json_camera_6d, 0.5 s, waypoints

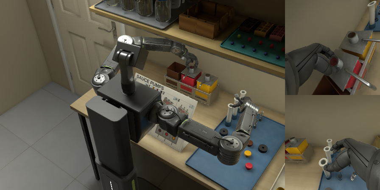R 506 45 1706, -38 18 91, 79 -44 42, 48, tips 13 9 105, 20 70 106, 5 69 105, -9 34 55, -18 33 50. L 304 -168 1974, 9 78 62, -92 31 -25, 27, tips 13 -18 104, 20 -59 106, 5 -58 105, -8 -36 47, -18 -35 43. Base. Camera 1391, -6 -75 -66
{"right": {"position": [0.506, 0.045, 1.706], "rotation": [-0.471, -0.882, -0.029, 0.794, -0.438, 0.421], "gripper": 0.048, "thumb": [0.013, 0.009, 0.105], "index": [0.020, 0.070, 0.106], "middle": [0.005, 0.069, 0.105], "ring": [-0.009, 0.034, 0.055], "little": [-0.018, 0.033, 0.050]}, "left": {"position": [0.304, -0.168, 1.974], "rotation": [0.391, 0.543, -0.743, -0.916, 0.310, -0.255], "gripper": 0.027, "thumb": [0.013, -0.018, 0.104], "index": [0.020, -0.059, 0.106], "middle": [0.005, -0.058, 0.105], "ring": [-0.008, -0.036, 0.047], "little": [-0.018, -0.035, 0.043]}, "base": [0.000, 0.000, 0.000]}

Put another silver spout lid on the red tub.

{"right": {"position": [0.507, 0.045, 1.706], "rotation": [-0.471, -0.882, -0.029, 0.794, -0.438, 0.420], "gripper": 0.049, "thumb": [0.013, 0.009, 0.105], "index": [0.020, 0.070, 0.106], "middle": [0.005, 0.069, 0.105], "ring": [-0.009, 0.034, 0.054], "little": [-0.017, 0.033, 0.050]}, "left": {"position": [0.305, -0.162, 1.979], "rotation": [0.391, 0.540, -0.746, -0.917, 0.304, -0.260], "gripper": 0.013, "thumb": [0.015, -0.044, 0.095], "index": [0.019, -0.043, 0.101], "middle": [0.005, -0.047, 0.101], "ring": [-0.008, -0.035, 0.048], "little": [-0.018, -0.035, 0.043]}, "base": [0.000, 0.000, 0.000]}
